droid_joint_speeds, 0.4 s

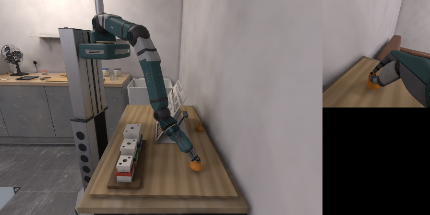R joints 34 95 64 -32 49, 642 -346 82, 58 15 -80, 33 -94 6, 3, tips 15 33 124, 16 59 126, 7 44 67. Torso joints 985. Base. Camera 626 -952 528, -21 91 -36, 97 24 2

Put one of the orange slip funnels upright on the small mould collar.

[0.05, -0.19, 0.18, 0.27, -0.67, 1.00, 0.000, 0.000, 0.000, 0.000, 0.000, 0.000, 0.000, 0.000, 0.000, 0.000, 0.000, 0.000, 0.000]
